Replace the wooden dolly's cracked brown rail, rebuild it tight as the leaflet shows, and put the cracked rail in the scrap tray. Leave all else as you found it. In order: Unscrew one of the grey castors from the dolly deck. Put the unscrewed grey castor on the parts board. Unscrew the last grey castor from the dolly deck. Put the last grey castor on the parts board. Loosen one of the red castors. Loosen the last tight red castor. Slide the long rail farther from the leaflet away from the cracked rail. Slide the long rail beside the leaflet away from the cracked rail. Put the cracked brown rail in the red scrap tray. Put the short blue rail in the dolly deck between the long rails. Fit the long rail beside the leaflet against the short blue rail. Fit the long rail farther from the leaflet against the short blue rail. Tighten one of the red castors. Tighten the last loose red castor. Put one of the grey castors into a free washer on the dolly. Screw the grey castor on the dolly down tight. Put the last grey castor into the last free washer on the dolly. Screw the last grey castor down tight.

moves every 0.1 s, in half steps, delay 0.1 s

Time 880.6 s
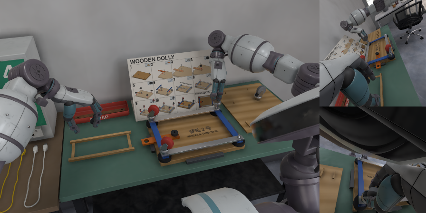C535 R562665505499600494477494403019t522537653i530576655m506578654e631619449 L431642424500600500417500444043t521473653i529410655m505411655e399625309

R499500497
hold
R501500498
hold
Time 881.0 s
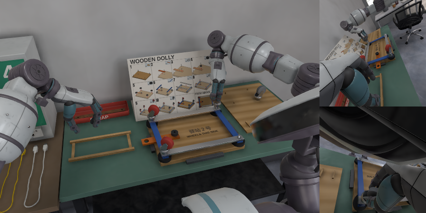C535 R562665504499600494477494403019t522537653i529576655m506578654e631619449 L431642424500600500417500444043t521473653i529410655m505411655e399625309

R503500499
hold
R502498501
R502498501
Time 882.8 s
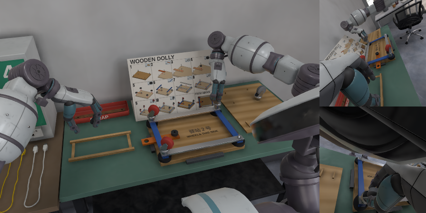C535 R562666504499600494476494403016t522539652i530574654m506577654e632620449 L431642424500600500417500444043t521473653i529410655m505411655e399625309

R502500501500530500500e535500496
R504500501500538500500
R503502503500540500500
R503502503499540502500
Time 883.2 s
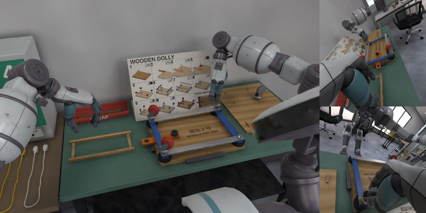C535 R562666504498600495454495411016t521539652i530574654m506577654e640620448 L431642424500600500417500444043t521473653i529410655m505411655e399625308

R503502503499540502500e555502492
R504500501499540502500
R502500501500542500500
R504500501500542500500
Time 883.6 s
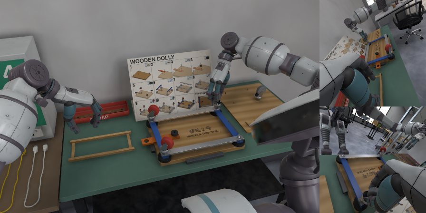C535 R562666504497600495434494425016t521539652i530574654m506577654e648620447 L431642424500600500417500444043t521473653i529410655m505411655e399626309

R504500501499540502500
R504502501499540502500e553498483
R502502501501540503500
R502500501502540501500
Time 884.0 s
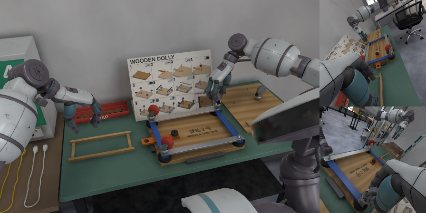C535 R562666504496600496415495447016t521539652i530574654m506577654e658621444 L431642424501600500417501444043t521473653i529410655m505411655e399626309

R502500501499540502500
R502500501499540502500e550492480
R502500501501540503500
R504500499502540501500
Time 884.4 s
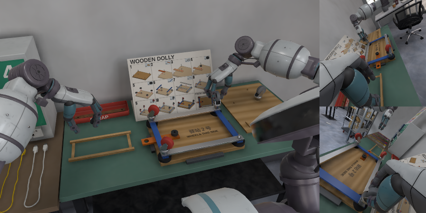C535 R563666504495600498403494476016t522539652i530574654m506577654e670619439 L431642424500600500417500444043t521473653i529410655m505411655e399626309

R504500501500540500500
R502500501499540502500
R502500501499540502500e538482478
R503500499502540501500
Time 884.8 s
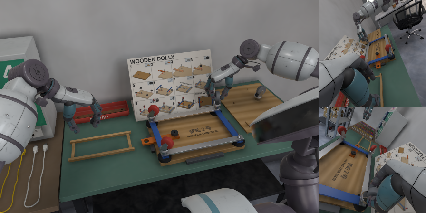C535 R563666504494600499400494500016t521539652i530574654m506577654e676618437 L431642424501600500417501444043t521473653i529410655m505411655e399626309

R503500499502540501500
R503502499502540501500
R504502499500540500500e524474482
R503502499500540500500 Le500500500
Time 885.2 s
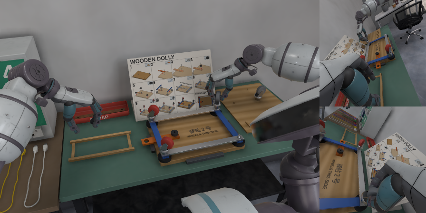C535 R563666504495600501405494532016t521539652i530574654m506577654e683612432 L431642424501600500417500444043t521473653i529410655m505411655e399625309

R503502499500540500500e514468488
R503502499502540501500
R503502499500540500500
R503500499500540500500
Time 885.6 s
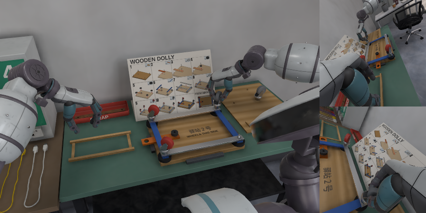C535 R563666504495600503418494557016t521539652i530574654m506577654e685606430 L431642424500600500417500444043t521473653i529410655m505411655e399625309

R503500499500538500500e499476496
R503502499502538501500
R503502499501540498500
R503502499501540498500
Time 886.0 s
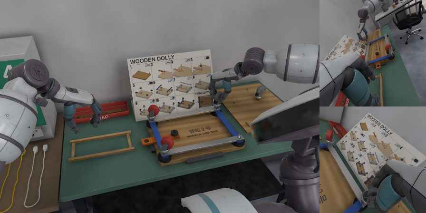C535 R563666504495600504437494577016t522539652i530574654m506577654e685602429 L431642424500600500417500444043t521473653i529410655m505411655e399626309

R503502499501540498500e484482505
R503502499500540500500
R503502499501540498500
R501500498501540498500
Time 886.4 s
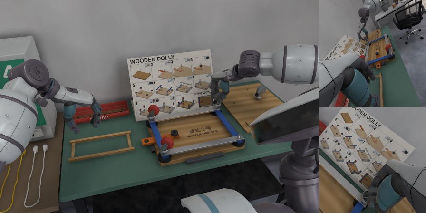C535 R563666504496600505457494590016t522539652i530574654m506577654e682600430 L431642424500600500417500444043t521473653i529410655m505411655e399626309

R501500498501540498500e469484513
R501500498501540498500
R501500498501540498500
R501500498501540498500e464488516
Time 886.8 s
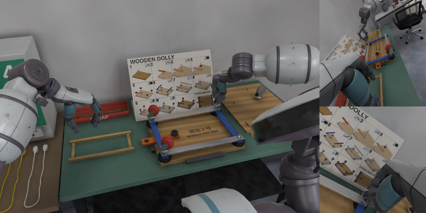C535 R563666504498600506488494599016t522539652i530574654m506577654e675597433 L431642424500600500417500444043t521473653i529410655m505411655e399626309

R501500498501540498500
R501500498500540500500
R500502500500540500500i499483494m500490495e455488515
R500502500499538497500
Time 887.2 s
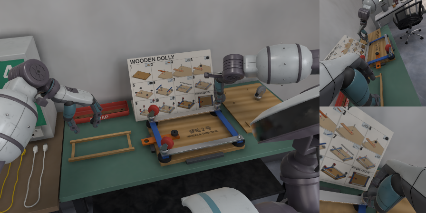C535 R563666504500600506516494598016t522539653i530574654m506577654e668595436 L431642424500600500417500444043t521473653i529410655m505411655e399625309

R499500497499538497500
R499500497501540498500
R499502497501540498500e452490514
R498502499501540498500
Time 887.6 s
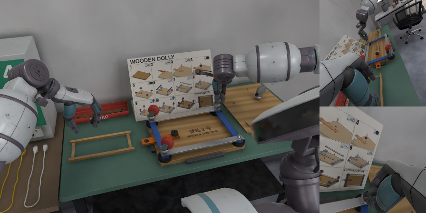C535 R563666503501600506543494590016t522539653i529574654m505577654e659594439 L431642424500600500417500444043t521473653i529410655m505411655e399626309

R498502499499536497500
R500502500499524497500
hold
hold
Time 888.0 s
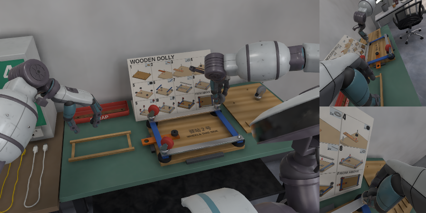C535 R563666503503600505558494581016t521539653i529574654m505577654e653593441 L431642424500600500417500444043t521473653i529410655m505411655e399626309

R500500500
R500498500
R500496500
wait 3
R501498498t502519494i500487496m501492497
R501502498t500506499i500496499m500497499
Rt500499500i500501500m500501500
R501502498500500500500
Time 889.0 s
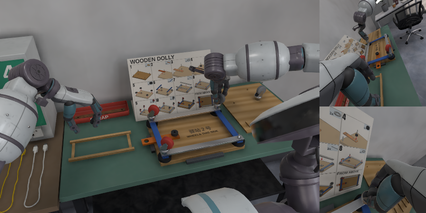C535 R563666503503600505558494581019t522537653i529576655m505578654e653593441 L431642424500600500417500444043t521473653i529410655m505411655e399625309

Rt500499500m500501500
R500500500i500500499
R500490500t500497500i500502500m500503500
R498476499t500493500i500509500m500507500
R500466500t500488500i500515500m500511500e500480494
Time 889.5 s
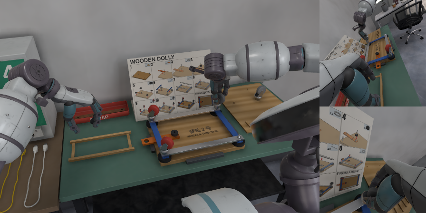C535 R563666503503600505558494581022t522536653i529577654m505579654e653593441 L431642424500600500417500444043t521473653i529410655m505411655e399626309

R499464502t500488500i501515500m500512500
R500478500t500489500i501512500m500512500
Rt500492500i501508500m500509500
hold
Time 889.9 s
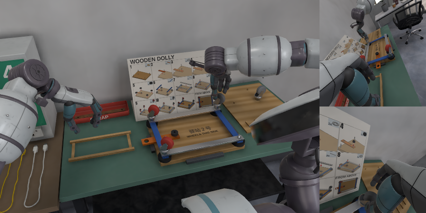C535 R563660503503600505558494581050t521523653i530593654m505593654e653590440 L431642424500600500417500444043t521473653i529410655m505411655e399626309

hold
R501484503494498505500t500500501m501500500
R501468503489494507500t500497500i500503500m501503500
R504462501492484506500t500494500i500507500m500506500
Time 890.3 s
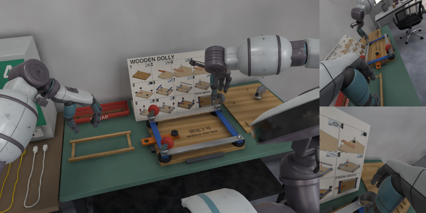C535 R563658504502600503557497582059t521518653i530598654m506598654e655590440 L431642424500600500417500444043t521473653i529410655m505411655e399626309

R502470501497474501500t500492499i500508500m500508500e529488488
R502478501500466500500t500494500
R500486500500462500500
R501496498499460502500
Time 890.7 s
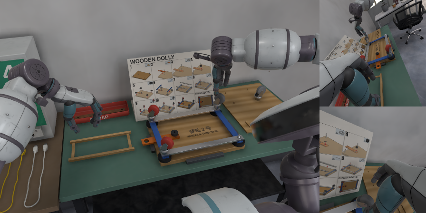C535 R563652503500600500540499591075t521511653i530606654m506606654e661589437 L431642424500600500417501444043t521473653i529410655m505411655e399625309

R500498500499458502500e542508486
R499498502499458502500
R497496501499460502500
R496496501499460502500
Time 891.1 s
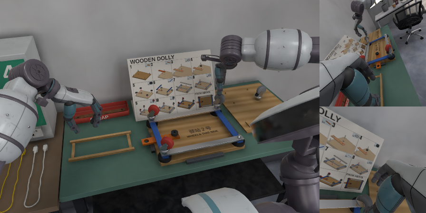C535 R563652503501600500516500599076t521510653i530606654m506606654e667590435 L431642424500600500417500444043t521473653i529410655m505411655e399626309

R497498501500460500500e531510489
R497502501500460500500
R496500501499460502500
R496500499499460502500
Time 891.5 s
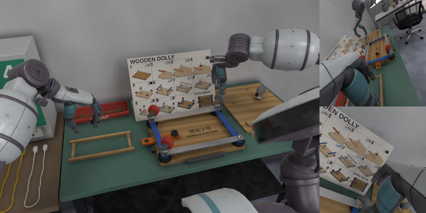C535 R562651504501600500484500599076t521510653i530606654m506606654e674593433 L431642424500600500417500444043t521473653i529410655m505411655e399626309

R498500499499460502500e526514491
R497500501499462502500
R496500501499462502500
R497504501499460502500
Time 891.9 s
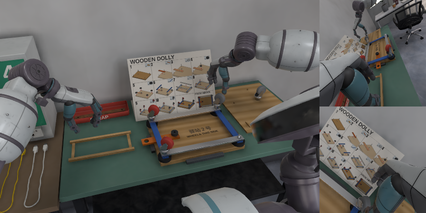C535 R561651504501600500457500590076t521510653i530606654m506606654e678596432 L431641424500600500417500444043t521473653i529410655m505411655e399625309

R497502501499460502500
R497500501499460502500e509514499
R496500501499460502500
R496498501499460502500
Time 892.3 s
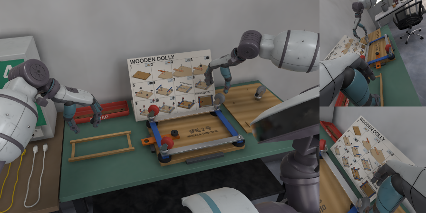C535 R561651504500600500433500574076t521510653i530606654m506606654e680600431 L431642424500600500417500444043t521473653i529410655m505411655e399625309

R496500501499460502500
R497502503500460500500
R497502503500460500500
R496502501498460499500e488518513
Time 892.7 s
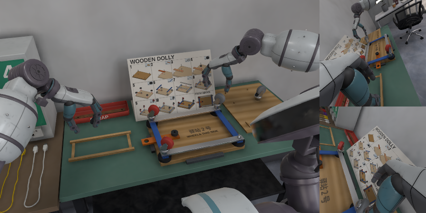C535 R560651504500600501417500555076t521510653i530606654m506606654e680604433 L431642424500600500417500444043t521473653i529410655m505411655e399625309

R496502501498462499500
R496500501498462499500
R496500501500460500500
R497500503499460502500e474514515
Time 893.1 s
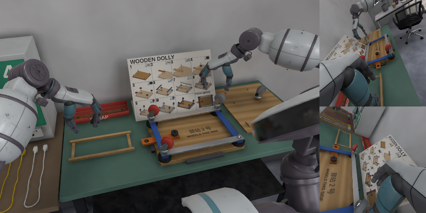C535 R559651504500600500404500526076t521510653i530606654m506606654e675609436 L431642424500600500417500444043t521473653i529410655m505411655e399625309

R497502503500460500500
R497504501498460499500
R498508499498460499500
R498514499498462499500
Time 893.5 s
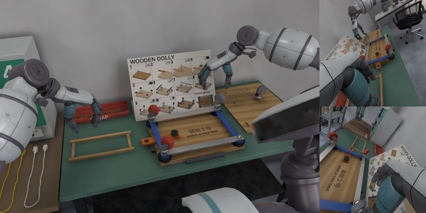C535 R559652504500600500400500498076t521510653i530606654m506606654e670613439 L431642424500600500417500444043t521473653i529410655m505411655e399625309

R500522500500464500500
R500530500501474498500
R500536500501486498500e487512507
R500538500
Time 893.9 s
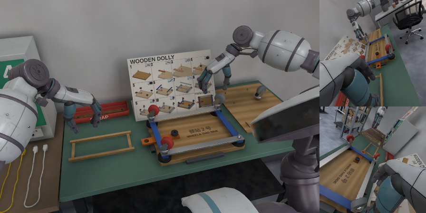C535 R558656504499600500403499477076t521510653i530606654m506606654e665616441 L431642424500600500417500444043t521473653i529410655m505411655e399625309

R502536501
R502522501
hold
R500500500
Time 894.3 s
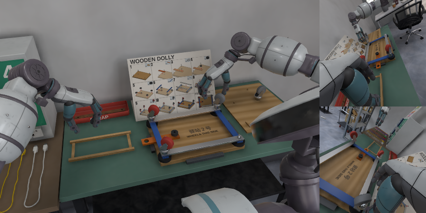C535 R559662504500600500403500475076t521510653i530606654m506606654e665619441 L431642424500600500417500444043t521473653i529410655m505411655e399626309

hold
R501500498
R502500488
R505500476
R503500471
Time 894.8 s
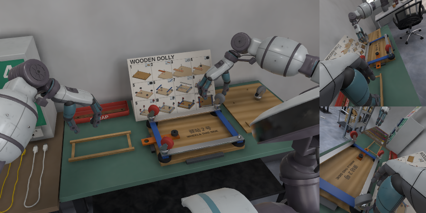C535 R559663503500600500403500475076t521510653i530606654m506606654e667619440 L431642424500600500417500444043t521473653i529410655m505411655e399626309

R499500470e517494493
R492500472
R487500473
R482502476
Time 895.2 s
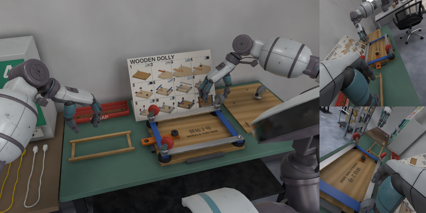C535 R558662497500600501403500475077t520509653i530606654m506606654e670618439 L431642424500600500417500444043t521473653i529410655m505411655e399625309

R477502478t501501500
R474500483
R470500489t502502500
R470500497
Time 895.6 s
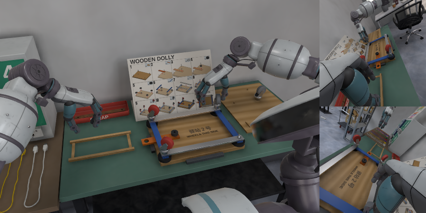C535 R554663493500600500403500475077t521508653i530606654m506606654e669618440 L431642424500600500417500444043t521473653i529410655m505411655e399625309

R468500503e474494511
R470500508
R471500512t499503500
R476500518
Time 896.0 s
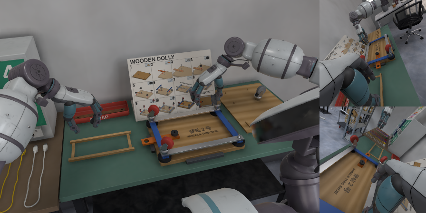C535 R548663494500600500403500475077t523509653i530606654m506606654e663618442 L431642424500600500417500444043t521473653i529410655m505411655e399626309

R480500523t497503500
R487500527
R489500528t497500500
R497500530500500500500e479496506
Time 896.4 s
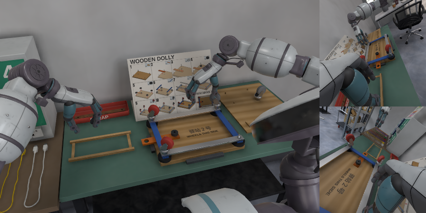C535 R544662498500600500403500475074t523512653i530606654m506606654e657618444 L431642424500600500417500444043t521473653i529410655m505411655e399626309

R501500530t497499500
R510500528t497498500
R515500526
R519500525t498497499
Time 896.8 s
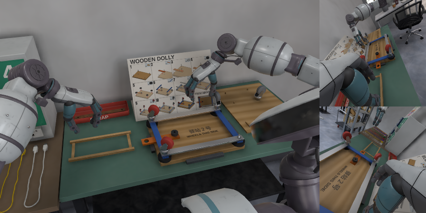C535 R544662503500600500403500475073t521512653i530606654m506606654e655618445 L431642424500600500417500444043t521473653i529410655m505411655e399626309

R523500520t499497499
R526500517t499496499
R530502511t500496500
R530500505e519496493
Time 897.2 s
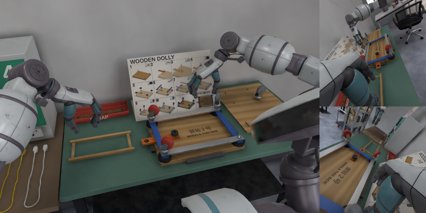C535 R549662508500600500403500475075t520511653i530606654m506606654e655619445 L431642424500600500417500444043t521473653i529410655m505411655e399626309

R532500499t501497500
R528498492t502498500
R527504487t502498501
R524500484t503499501
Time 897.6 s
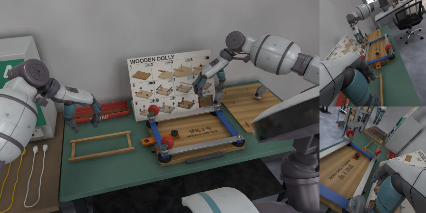C535 R555663507500600500403500475077t519509653i530606654m506606654e661619443 L431642424500600500417500444043t521473653i529410655m505411655e400625309

R521500479
R517500474
R510500469t503501500e526496491
R503500470
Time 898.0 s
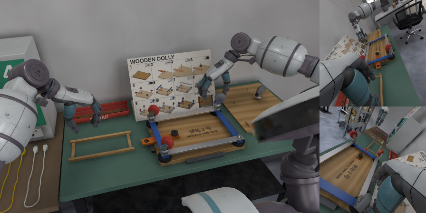C535 R559663503500600500403500475078t520507653i530606654m506606654e667619440 L431642424500600500417500444043t521473653i529410655m505411655e399625309

R498500472t503502500
R492500472t502502500
R487500473
R482500476t501503500
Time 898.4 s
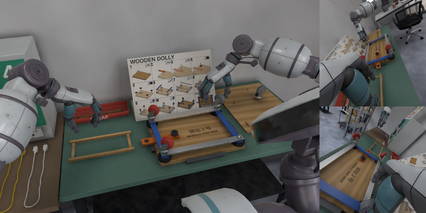C535 R559663497500600500403500475078t522508653i530606654m506606654e670619439 L431642424500600500417500444043t521473653i529410655m505411655e399626309

R477500478
R472502483e488494505
R470500489t500503500
R470500495
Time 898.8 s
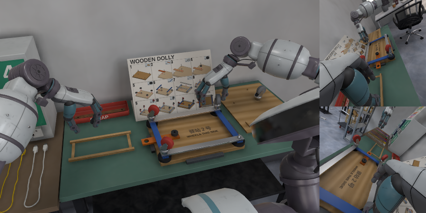C535 R555663494500600500403500475077t523509653i530606654m506606654e669618440 L431642424500600500417500444043t521473653i529410655m505411655e399626309

R470500501
R470500508t499503500
R471500512
R476500516
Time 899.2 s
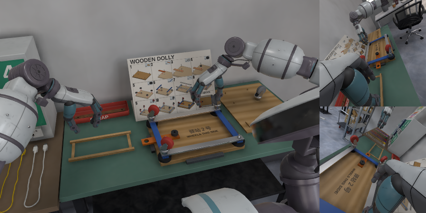C535 R548663494500600500403500475076t523510653i530606654m506606654e663618442 L431642424500600500417500444043t521473653i529410655m505411655e399626309

R481500519t498502500
R486500525e474494509
R487502527t497500500
R495502530
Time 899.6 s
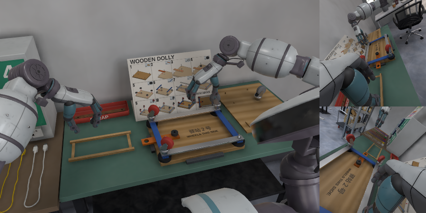C535 R544663497500600499403500475074t523511653i530606654m506606654e659618444 L431642424500600500417500444043t521473653i529410655m505411655e399626309

R501502530t497499500
R508500530t497498500
R512500529
R517500526t498497499
